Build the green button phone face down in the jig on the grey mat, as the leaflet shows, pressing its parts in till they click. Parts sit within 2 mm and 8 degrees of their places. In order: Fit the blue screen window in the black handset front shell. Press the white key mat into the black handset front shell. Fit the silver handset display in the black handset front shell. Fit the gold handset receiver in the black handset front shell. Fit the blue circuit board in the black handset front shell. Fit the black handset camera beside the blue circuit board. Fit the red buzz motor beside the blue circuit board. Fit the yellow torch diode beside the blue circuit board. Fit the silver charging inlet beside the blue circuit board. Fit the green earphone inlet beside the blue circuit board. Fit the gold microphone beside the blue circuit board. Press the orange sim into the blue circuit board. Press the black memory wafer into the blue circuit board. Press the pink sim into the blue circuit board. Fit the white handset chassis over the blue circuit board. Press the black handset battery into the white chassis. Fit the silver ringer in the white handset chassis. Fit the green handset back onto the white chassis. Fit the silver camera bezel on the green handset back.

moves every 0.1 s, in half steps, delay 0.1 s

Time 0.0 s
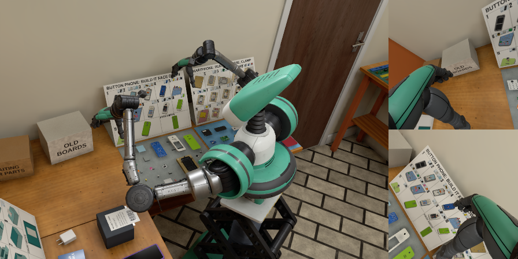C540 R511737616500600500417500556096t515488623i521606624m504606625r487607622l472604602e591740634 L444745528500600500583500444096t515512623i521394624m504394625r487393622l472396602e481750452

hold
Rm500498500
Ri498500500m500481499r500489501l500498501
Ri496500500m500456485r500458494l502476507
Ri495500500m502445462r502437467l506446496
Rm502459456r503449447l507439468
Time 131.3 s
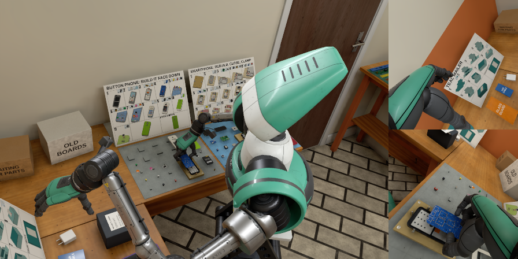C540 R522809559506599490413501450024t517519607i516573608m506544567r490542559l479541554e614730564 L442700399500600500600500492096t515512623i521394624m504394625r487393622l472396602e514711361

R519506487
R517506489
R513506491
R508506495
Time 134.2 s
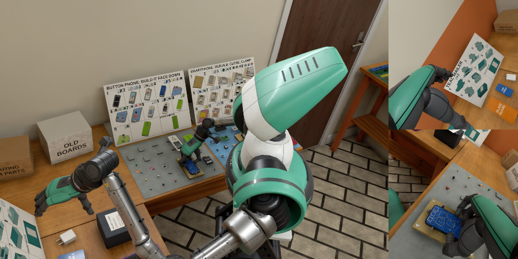C540 R527814555509599487413501450024t517519607i516573608m506544567r490542559l479541554e617731561 L442700399500600500600500492096t515512623i521394624m504394625r487393622l472396602e514711361

Rt500501500i500499500
Rt500499500i500501500
Rt499498500i500502500
Rt499497501i500503500
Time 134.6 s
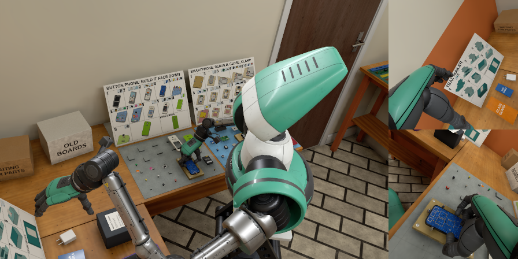C540 R527814555509599487413501450025t516519607i516574608m506544567r490542559l479541554e617731561 L442700399500600500600500492096t515512623i521394624m504394625r487393622l472396602e514711361

Rt500497501i500505500m500500503r500500502l500499502
Ri499503500m500500505r500498503l500498503
Rm500500506r500498504
Rl501499503
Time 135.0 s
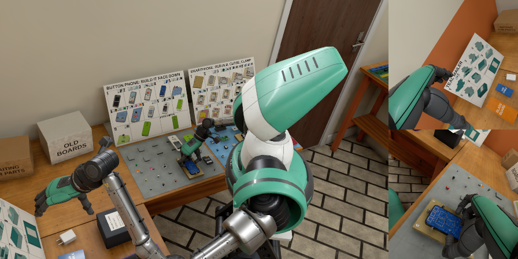C540 R527814555509599487413501450030t516516608i516578608m506544571r490540562l478539556e617731561 L442700399500600500600500492096t515512623i521394624m504394625r487393622l472396602e514711361

Rm500500503r500500502
R500498500r500500502
R500496500l500500502
R500492500r500500502
R500488500
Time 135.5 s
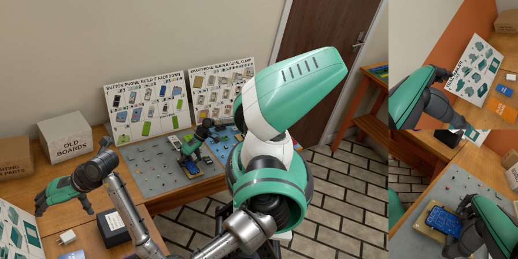C540 R527813555509599487413501450030t516516608i516578608m506544574r490540565l479539559e617731562 L442700399500600500600500492096t515512623i521394624m504394625r487393622l472396602e514711361

R500490500
hold
hold
hold
R498498506500502502500t500504499i501495500
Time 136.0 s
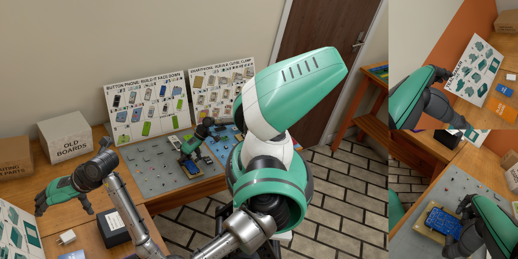C540 R527812555509599487413501450030t516516608i516578608m506544574r490540566l479539560e617730562 L442700399500600500600500492096t515512623i521394624m504394625r487393622l472396602e514711361

R495496510502506504500t501510499i501489500
R493494512502506504500t501510499i501488500
R493494512502506504500t501510499i501488500
R493494514502506504500i501495500
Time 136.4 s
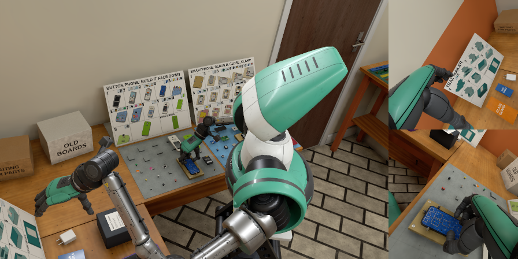C540 R526811557505599487412499453014t517526607i517566608m506544574r490540566l479539560e618730561 L442700399500600500600500492096t515512623i521394624m504394625r487393622l472396602e514711361

R495496512500508504500t501504500i501495500
R496504506t500505500
R498512502t500498499i501494498m500500499r500501499l500500499
R500516500t500498500i500499500m499500500r499500500l500500499
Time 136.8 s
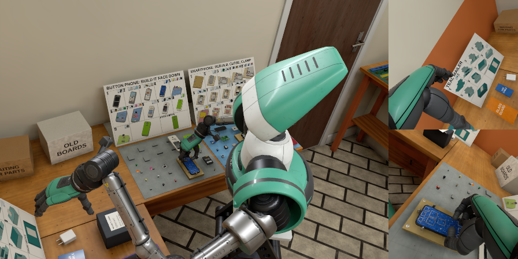C540 R525811559503599487410497456006t518531606i518560608m506544574r491540566l479539560e618731560 L442700399500600500600500492096t515512623i521394624m504394625r487393622l472396602e514711361

R500516500t500501500m500500501l501500500
R500514500t500506498i500496498m500500499r500500499l500500499
R500510500t500501500i500501500m501500500r500501500l500500501
R500506500t500501500
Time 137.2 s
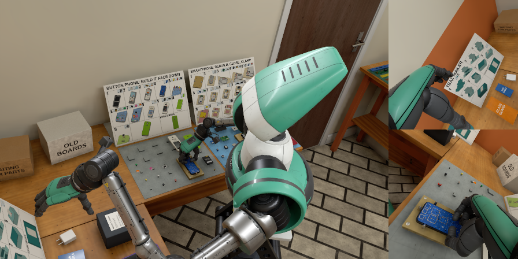C540 R525814559503599487410497456003t518533605i518558607m506543574r490540565l479539559e617733560 L442700399500600500600500492096t515512623i521394624m504394625r487393622l472396602e514711361

R500506500m500500501r500500501l500500501
hold
Rt500500501i499502501
R500500500t500500502i499502501
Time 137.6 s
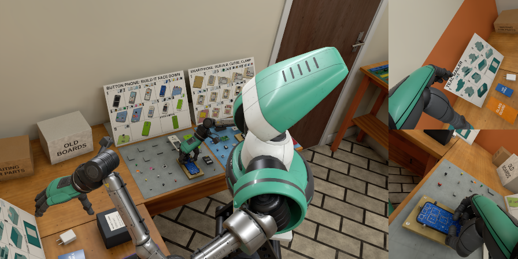C540 R525814559503599487410497456003t518534605i519560607m506543574r490540566l478539560e617733560 L442700399500600500600500492096t515512623i521394624m504394625r487393622l472396602e514711361

R500492500i499503501
R500488500t499499502i499502501
R500484500i500500501
R500480498t500500499i500499500
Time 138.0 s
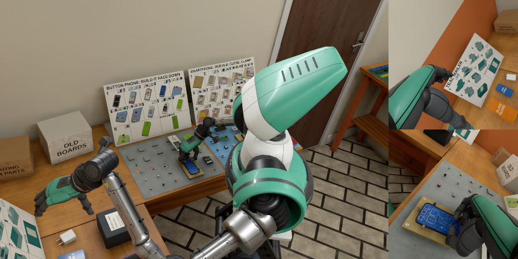C540 R525812559503599487410497456005t517533607i518562608m506543574r490540566l478539560e618732560 L441700399500600500600500492096t515512623i521394624m504394625r487393622l472396602e514711361

R500478500
R500486500
hold
hold
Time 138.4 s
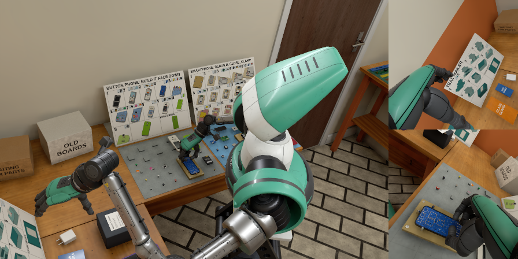C540 R525810559503599487410497456004t518533606i518561608m506543574r490540566l478539560e619731560 L442700399500600500600500492096t515512623i521394624m504394625r487393622l472396602e514711361

R495496492
R485494481
R471496464
R456500447498500498500
R445502432496498498500
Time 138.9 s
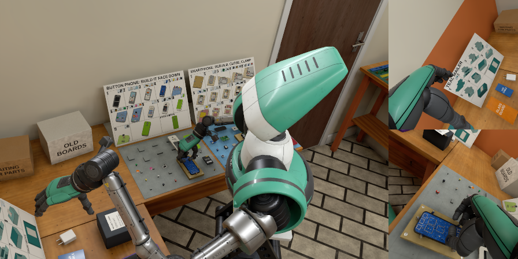C540 R521809554503599487410497456004t518533606i518561608m506543574r490540566l478539560e615732562 L442700399500600500600500492096t515512623i521394624m504394625r487393622l472396602e514711361

R436500421
R434498419498500500500
R434500419498500500500
R441502427496500500500
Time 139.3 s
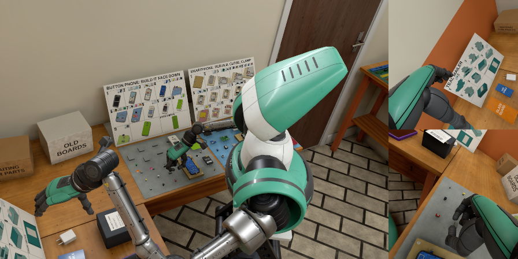C540 R508809538505599485410498456004t518533606i518561608m506543574r490540566l478539560e604739562 L441700399500600500600500492096t515512623i521394624m504394625r487393622l472396602e514711361

R449506436
R465516455498500500500
R478522472498500500500
R491516487
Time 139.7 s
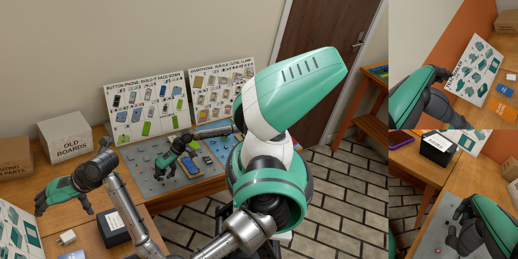C540 R499812526506598483411498455004t518533606i518561608m506543574r490540566l478539560e597746558 L441700399500600500600500492096t515512623i521394624m504394625r487393622l472396602e514711361

hold
R500500500
hold
R500502500
R502512502
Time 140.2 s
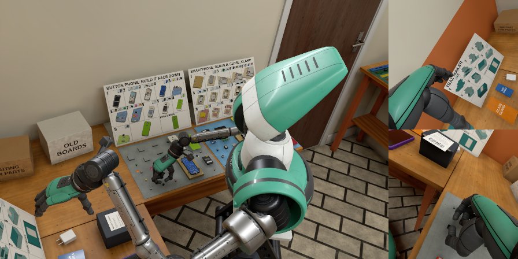C540 R498813525506598483411498455004t518533606i518561608m506543574r490540566l478539560e596747558 L442700399500600500600500492096t515512623i521394624m504394625r487393622l472396602e514711361

R504520502
R504518502
R502510500
R500504500
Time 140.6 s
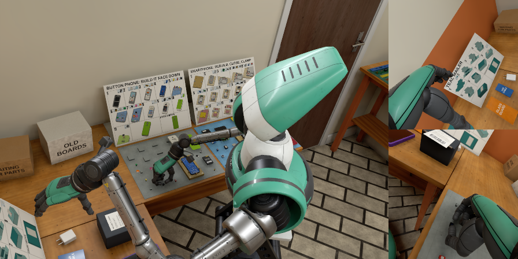C540 R498817525506598483411498455004t518533606i518561608m506543574r490540566l478539560e596747557 L442700399500600500600500492096t515512623i521394624m504394625r487393622l472396602e514711361

hold
hold
Rt500502500i501497499
Rt500504500i501495500
Ri501495500
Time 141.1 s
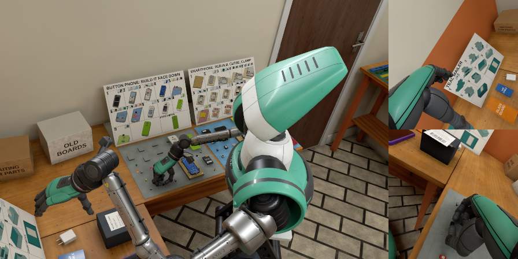C540 R498817525506598483411498455003t518534606i518560608m506543574r490540566l478539560e596747557 L442700399500600500600500492096t515512623i521394624m504394625r487393622l472396602e514711361

Rt500503500i500495500
Ri500495500
Rt500497500i500497500
Rt500499499i500498498m500500499r500500499l501500499
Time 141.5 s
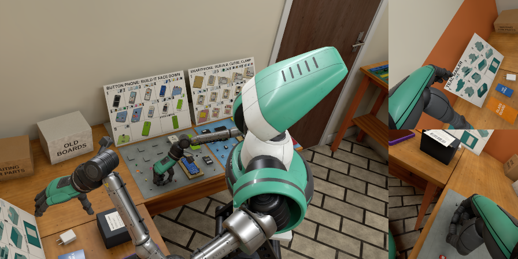C540 R498817525506598483410497455000t517536607i519555609m506543574r490540566l478539560e596747557 L442700399500600500600500492096t515512623i521394624m504394625r487393622l472396602e514711361

Rt501503498i501497497m500500497r500500497l501500497
Rt500503498
Rt501504498i501496498m500500497r500500497l501500497
Rm500500497r500500497l501500497
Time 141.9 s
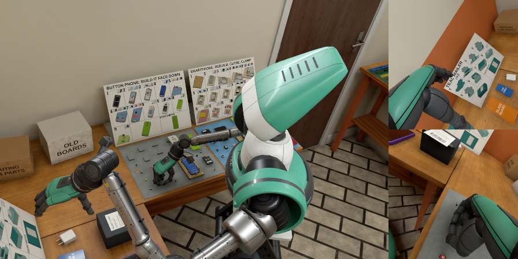C540 R498817525506598483410498455000t518535606i519554607m506543571r490540563l479539557e596747557 L442700399500600500600500492096t515512623i521394624m504394625r487393622l472396602e514711361

R500498500t500504498m500500497r500500497
R500496500t500505498m500500497r500500497l500500498
R500492500m500500497r500500497l500500498
R500490500
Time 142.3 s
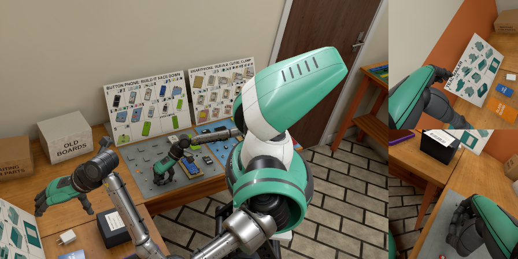C540 R498816525506598483410497455000t518535606i519554608m507544568r490540560l479539554e596747557 L442700399500600500600500492096t515512623i521394624m504394625r487393622l472396602e514711361

R500486500m500500497r500501498l500501498
R500482500
hold
Rm500501498r499501499l500501499
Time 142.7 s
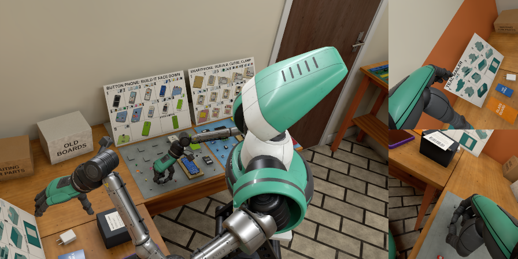C540 R498813525506598483411497455000t518535606i519554608m507544565r490541558l479540552e597747558 L442700399500600500600500492096t515512623i521394624m504394625r487393622l472396602e514711361

hold
hold
R505486510r500501499l500501499
R512474523
R525474544
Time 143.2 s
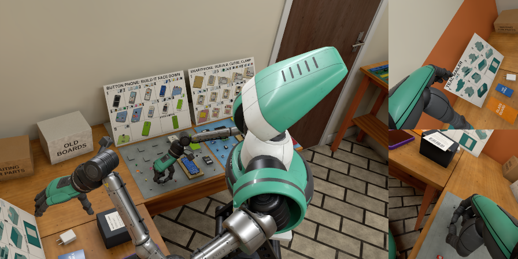C540 R499812527506598483410498456000t518536606i519554608m507545563r490542557l478541551e598745559 L441701399500600500600500492096t515512623i521394624m504394625r487393622l472396602e514711361

R538484561
R548492578500498500500
R554496590
R557500596
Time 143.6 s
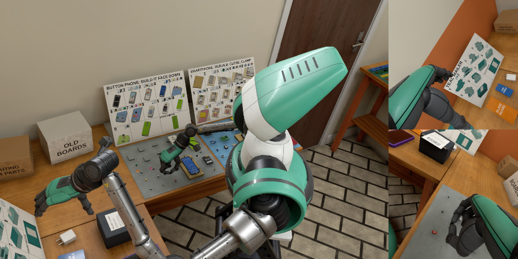C540 R507809540505598483411497455000t518536606i519554608m507545563r490542556l478542551e606737564 L442700399500600500600500492096t515512623i521394624m504394625r487393622l472396602e514711361

R555502594
R550504586
R543508573
R532514554500498500500
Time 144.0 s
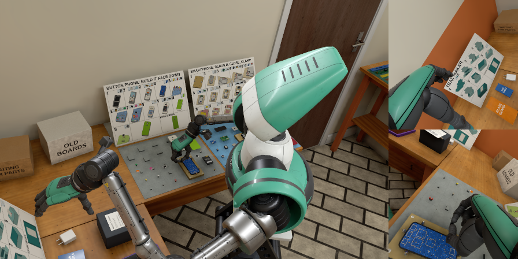C540 R518809559505598483411497455000t518536606i519554608m507545563r490542556l478542551e612733564 L442700399500600500600500492096t515512623i521394624m504394625r487393622l472396602e514711361

R520520534
R509514515
R502506504500500498500
R500500500
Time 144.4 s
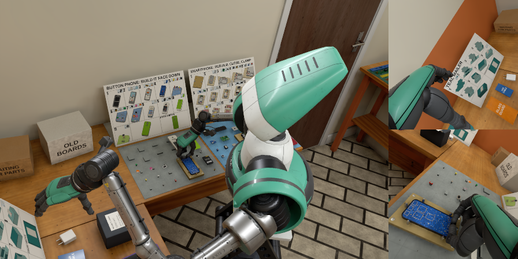C540 R521812565505598483411497454000t518536606i519554608m507545563r490542556l478542551e611733563 L442700399500600500600500492096t515512623i521394624m504394625r487393622l472396602e514711361

hold
hold
hold
R502504500500504500500
R502508500500508500500
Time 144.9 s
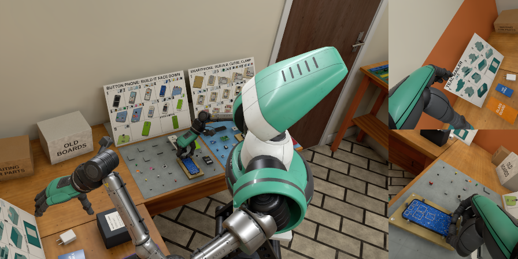C540 R521812565506598483411497454000t518536606i519554608m507545563r490542556l478542551e612733563 L442700399500600500600500492096t515512623i521394624m504394625r487393622l472396602e514711361

R502508500500508500500
hold
hold
hold
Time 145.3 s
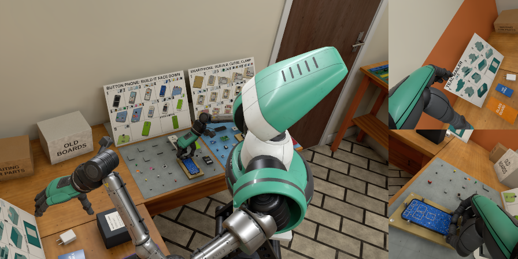C540 R522813565505598483409497458000t518536606i519554608m507545563r490542556l478542551e612734563 L442700399500600500600500492096t515512623i521394624m504394625r487393622l472396602e514711361

R500502500
hold
R500504498
R500504500
hold
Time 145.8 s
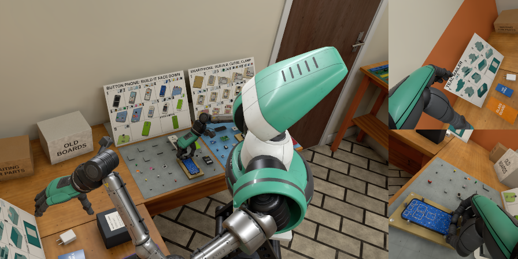C540 R521814565505598483409497458000t518536606i519554608m507545563r490542556l478542551e612734563 L442700399500600500600500492096t515512623i521394624m504394625r487393622l472396602e514711361

hold
hold
R500502500
hold
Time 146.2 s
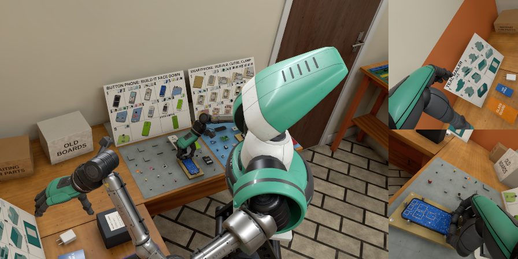C540 R522814565505598483409497458000t518536606i519554608m507545563r490542556l478542551e612734563 L442700399500600500600500492096t515512623i521394624m504394625r487393622l472396602e514711361

R500502498
hold
R502502500
R502504500
